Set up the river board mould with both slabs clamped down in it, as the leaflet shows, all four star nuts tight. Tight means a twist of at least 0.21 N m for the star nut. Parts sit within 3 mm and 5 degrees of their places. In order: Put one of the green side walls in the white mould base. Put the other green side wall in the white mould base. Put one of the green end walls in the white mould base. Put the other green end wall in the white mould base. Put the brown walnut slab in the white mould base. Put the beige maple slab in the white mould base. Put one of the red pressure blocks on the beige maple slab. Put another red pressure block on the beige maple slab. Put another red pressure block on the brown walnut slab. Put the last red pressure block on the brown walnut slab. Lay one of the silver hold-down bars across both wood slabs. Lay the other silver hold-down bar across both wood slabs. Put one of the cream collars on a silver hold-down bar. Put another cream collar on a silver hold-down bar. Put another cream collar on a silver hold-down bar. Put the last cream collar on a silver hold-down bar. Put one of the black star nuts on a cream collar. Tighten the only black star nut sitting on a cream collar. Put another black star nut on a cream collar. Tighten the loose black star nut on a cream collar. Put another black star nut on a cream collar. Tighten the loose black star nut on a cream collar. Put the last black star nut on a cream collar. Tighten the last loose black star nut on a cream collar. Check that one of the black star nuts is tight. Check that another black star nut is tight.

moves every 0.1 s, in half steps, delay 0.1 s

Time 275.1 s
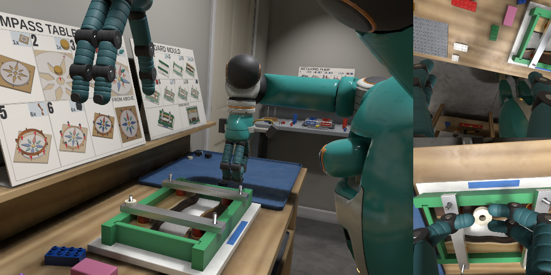C511 R519557428501600500463501407016t500482629i512515631m488514631e535510500 L476505352500600500521500598126t500575645i512426647m488426647e526481307

R461504419t500502499i500496498
R463512423
R472524440
R482534460
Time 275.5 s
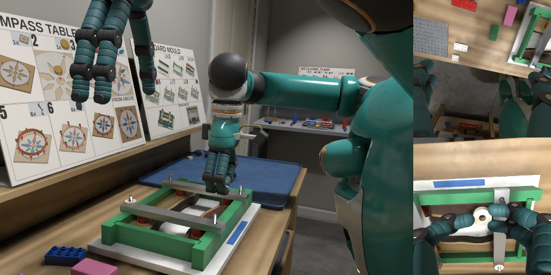C511 R510558411501600500463501407016t500482630i512515631m488514631e529509482 L477505352500600500521500598126t500575645i512426647m488426647e526481307

R493532481
R498522496
hold
hold
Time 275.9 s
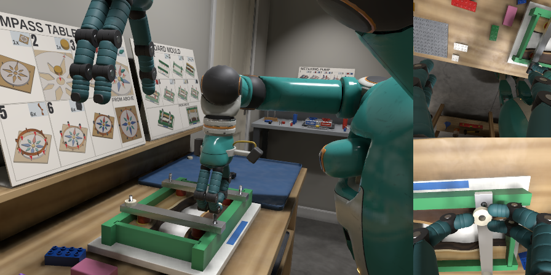C511 R508565405501600500463500407016t500481630i512515631m488514631e529512476 L477505352500600500521500598126t500575645i512426647m488426647e526481307

R500500500
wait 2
R500502500
R501502497
R500502496
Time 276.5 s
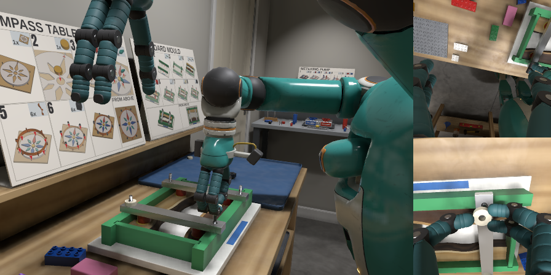C511 R508565405500600500463500407016t500481630i512515631m488514631e529512477 L477505352500600500521500598126t500575645i512426647m488426647e526481307

R498504496
R499504498
hold
R499502498
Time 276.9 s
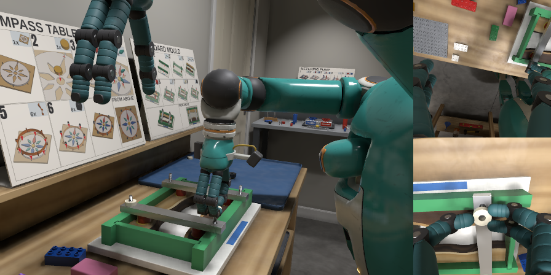C511 R508566404500600500463500407016t500481630i512515631m488514631e529513476 L477505352500600500521500598126t500575645i512426647m488426647e526481307

hold
R500500500
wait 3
R500502500
R500504500
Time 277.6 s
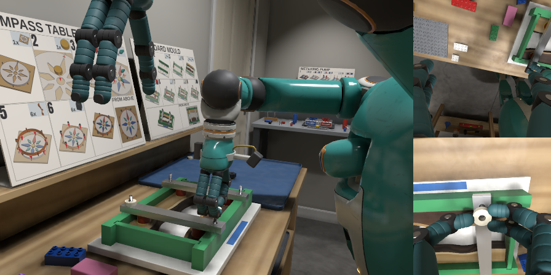C511 R508566404500600500463500407016t500481630i512515631m488514631e529513476 L477505352500600500521500598126t500575645i512426647m488426647e526481307

R500504500
R502504499
R502506499
R500508500
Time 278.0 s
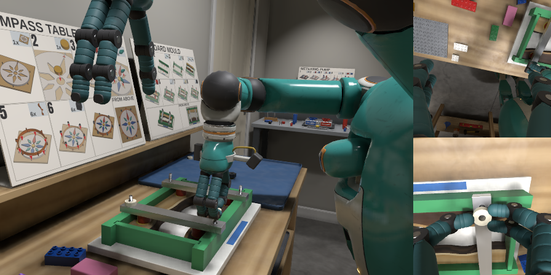C511 R508567404500600500463500407016t500481630i512515631m488514631e529513476 L477505352500600500521500598126t500575645i512426647m488426647e526481307

R500508500
R500508500
R500508500
R500508500
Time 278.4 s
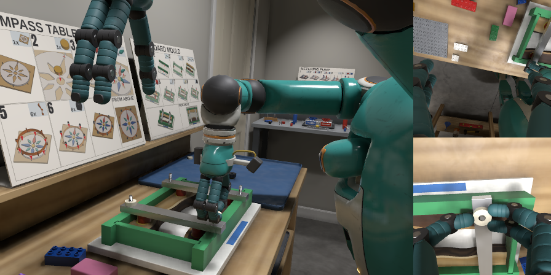C511 R508569404500600500463500407016t500481630i512515631m488514631e529514476 L477505352500600500521500598126t500575645i512426647m488426647e526481307

R502508499
R502508499
R501508502
hold
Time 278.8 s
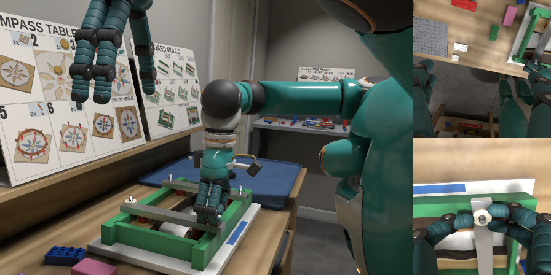C511 R508570404500600500463500407016t500481630i512515631m488514631e529515476 L477505352500600500521500598126t500575645i512426647m488426647e526481307

hold
R500500500
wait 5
Rt500502499i500498498m500498499
Rt500501500i500499500m500499500
Rt500499500i500501500m500501500
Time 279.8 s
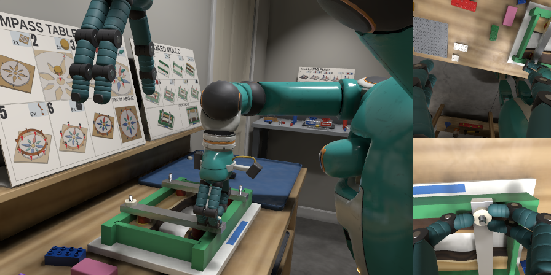C511 R508571404500600500463500407016t500481630i512515631m488514631e529516476 L477505352500600500521500598126t500575645i512426647m488426647e526481307

Rt500497500i500503500m500503500
Rt500496500i500504500m500505500
Rt500493500i500508500m500510500
Ri500508500
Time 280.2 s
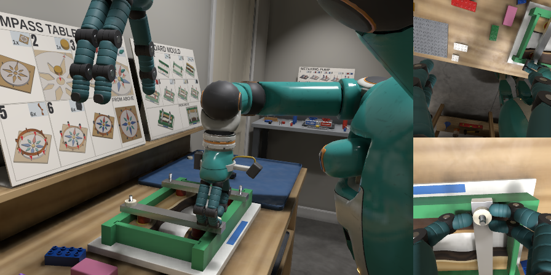C511 R508571404500600500463500407021t500479630i512517631m488516631e529516476 L477505352500600500521500598126t500575645i512426647m488426647e526481307

hold
Rt500499500
hold
hold
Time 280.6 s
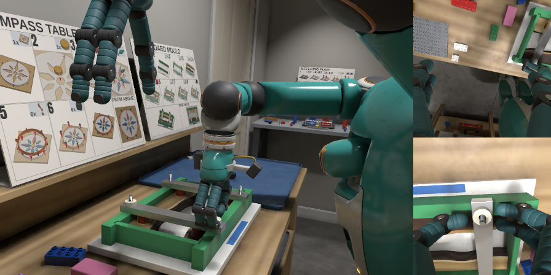C511 R508571404500600500463500407034t500474630i512525631m488525631e529516476 L477505352500600500521500598126t500575645i512426647m488426647e526481307

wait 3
R500490500
R500480500
R498464501
R498452505501502502500t500498500i500501500m500502500
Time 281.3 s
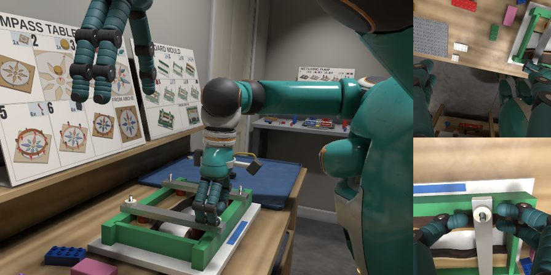C511 R508569404500600500463500407034t500474630i512525631m488525631e529515476 L477505352500600500521500598126t500575645i512426647m488426647e526481307

R502448530
R507454557500502504500t500497500i500503500m500503500
R509474579500502504500t500497500i500503500m500503500
R506494591500500504500t500497500i500503500
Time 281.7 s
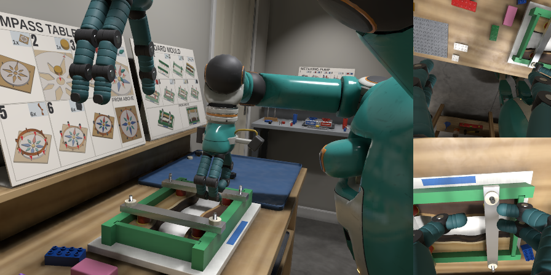C511 R508558411498600500462499407038t500472630i512526631m488527631e529509482 L477505351500600500521500598126t500575645i512426647m488426647e526481307

R505502594501500506500t500497500i500504500m500503500
R506502591503502505500
R507500593503502505500t500496501i500504501m500504501e537494582
R508500595503500505500t500498500m500503500
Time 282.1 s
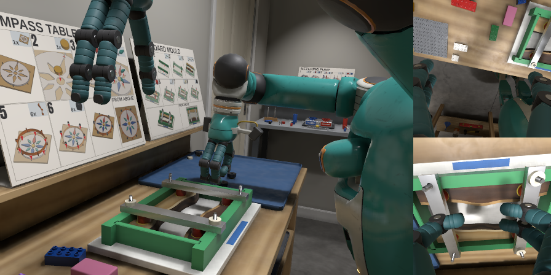C511 R510557431493600501461498408044t500469630i512530631m488530631e535510501 L477505352500600500521500598126t500575645i512426647m488426647e526481307

R508500595502500504500t500496503i500504504m500505504
R508500595502502504500t500497504i500505505m500505505
R508500595503502505500t500496506i500505506m500505506
R508500595501500506500t500497504
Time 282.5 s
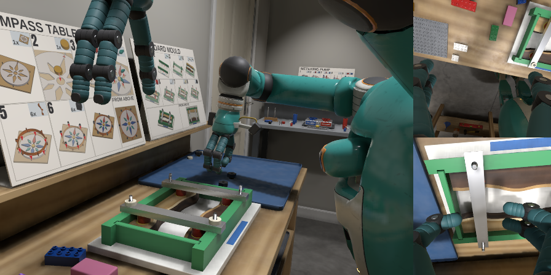C511 R511557453489599502461497408053t500465632i512535634m488535634e546509520 L477505352500600500521500598126t500575645i512426647m488426647e526481307

R511498596501500506500t500496506i500503505m500503505
R513496595503502505500t500498503i500501503m500502503
R511496596503502505500t500496505i500503505m500504505e577482555
R510498594503500505500t500498502i500502503m500502503
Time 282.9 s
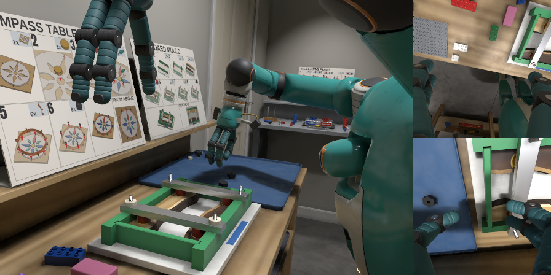C511 R513557474484599503460496408062t500461639i512540640m488539640e562508535 L477505352500600500521500598126t500575645i512426647m488426647e526481307

R510500594503500505500t500495506i500504506m500504506
R507498593501500506500t500499502i500502503m500502503
R506500596501502506500t500495503i500504503m500504503
R506504596502502508500i500502501m500502501
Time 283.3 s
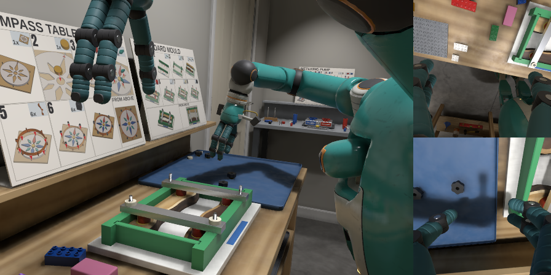C511 R515557495480598504461495408071t500456644i512544646m488544645e580504545 L477505352500600500521500598126t500575645i512426647m488426647e526481307

R505506594504502512500t500493502i500505501m500505501
R506506591506502515500t500497501i500502500m500502500
R506506591505502518500t500494500i500506500m500506500
R505508594506502520500t500497500i500504500m500504500
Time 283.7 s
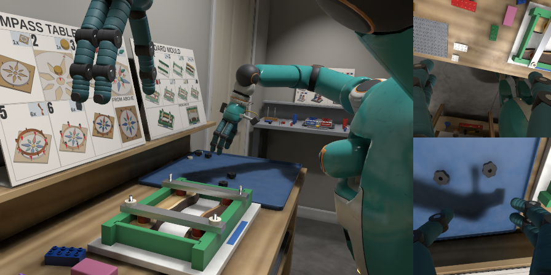C511 R516558516472596506460494409080t500450646i512547647m488548647e598500549 L477505352500600500521500598126t500575645i512426647m488426647e526481307

R503508593506502521500t500493500i500508500m500508500
R502506591505502522500t500498500i500503500m500502500
R504506595506502524500t500492500i500508500m500508500
R504508597508502525500t500498500i500502500m500502500
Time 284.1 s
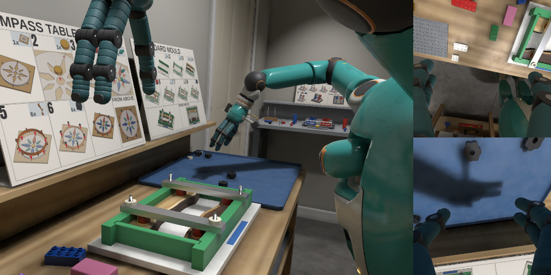C511 R517559537457590510460491409092t500445646i512554647m488554647e613493548 L477505352500600500521500598126t500575645i512426647m488426647e526481307

R505510594509502527500t500491500i500509500m500509500
R504508590509502527500t500498500i500502500m500502500
R504508592508502525500t500491500i500509500m500509500
R504506592508502525500t500498500i500502500m500502500
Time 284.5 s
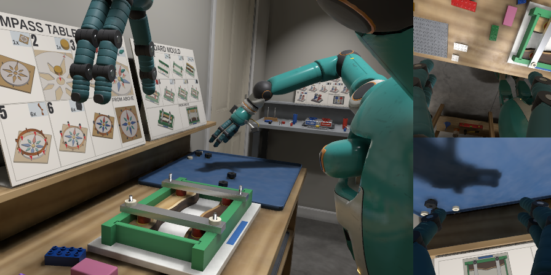C511 R517561558441579516460489409105t500439646i512560647m488560647e621487545 L477505352500600500521500598126t500575645i512426647m488426647e526481307

R504506592510502524500t500490500i500510500m500509500
R503508586509500522500
R501506555506500515500m500506500
hold
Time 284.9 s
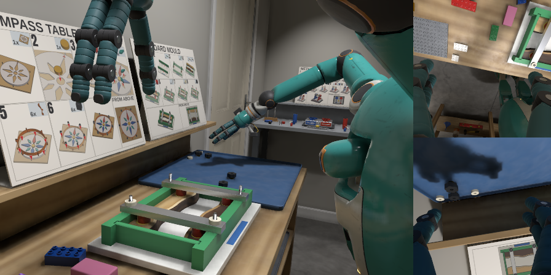C511 R518562578428566521462488408121t500430646i512569647m488568647e622487545 L477505352500600500521500598126t500575645i512426647m488426647e526481307

hold
Re496492497
hold
hold
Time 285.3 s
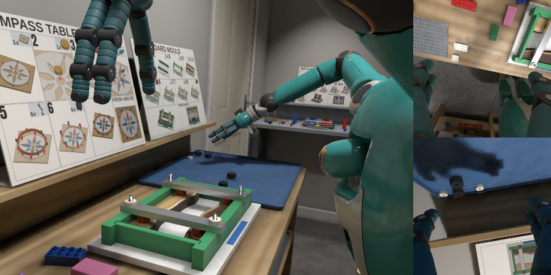C511 R518562580426564522462488408126t500428646i512571647m488570647e622487545 L477505351500600500521500598126t500575645i512426647m488426647e526481307

Re494492496
R500500500
Re491488496
hold
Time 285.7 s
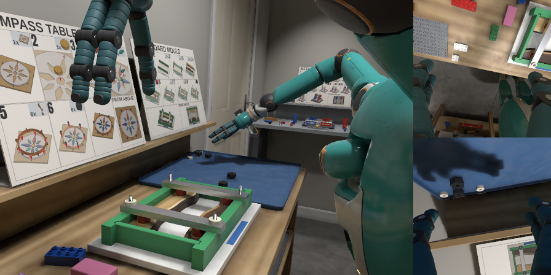C511 R518563580427564522462488408126t500428646i512571647m488570647e621486545 L477505352500600500521500598126t500575645i512426647m488426647e526481307

Re491490496
hold
Re491488496
hold
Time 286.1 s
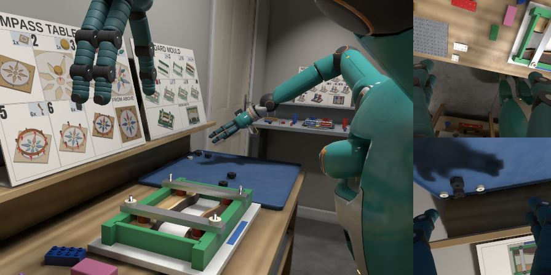C511 R518563580426564522462488408126t500428646i512571647m488570647e619484544 L477505352500600500521500598126t500575645i512426647m488426647e526481307

hold
hold
hold
hold
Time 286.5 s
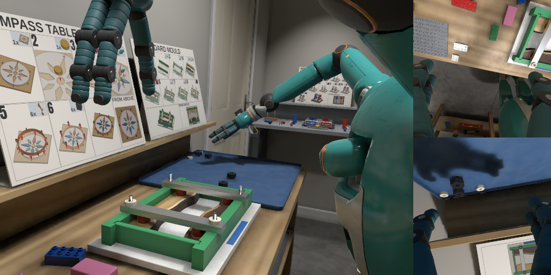C511 R518562580426564522462488408126t500428646i512571647m488570647e618483544 L477505352500600500521500598126t500575645i512426647m488426647e526481307

Re491490496
hold
hold
hold
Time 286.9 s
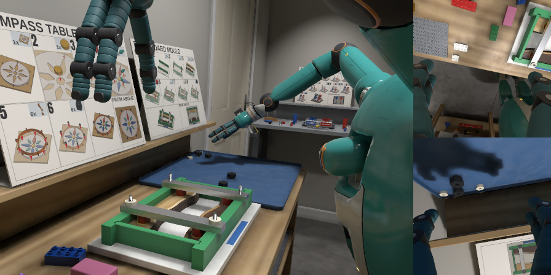C511 R518562580426564522462488408126t500428646i512571647m488570647e617481543 L477505352500600500521500598126t500575645i512426647m488426647e527480307

hold
R499500503501500502500t500497500i500503500m500503500
R498502514502500504500
R496506527503500505500t500498500i500502500
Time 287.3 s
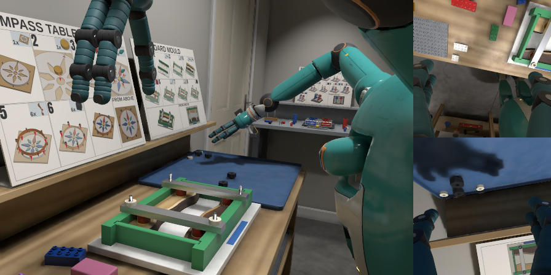C511 R518562581426563523462488408126t500428646i512571647m488571647e617482543 L477505352500600500521500598126t500575645i512426647m488426647e526480307

R494508532504500507500
R495508534504500507500
R496508531504500507500t500499500
R486514530502500508500m500501500e492536511
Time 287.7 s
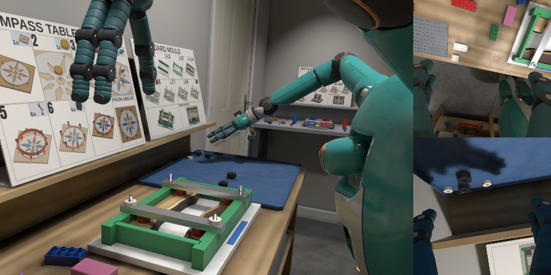C511 R517564587423559524462489408126t500425646i512574647m488573647e620490547 L477505352500600500521500598126t500575645i512426647m488426647e527480307

R470528529
R452530534502500508500
R439528529504498507500
R444542518
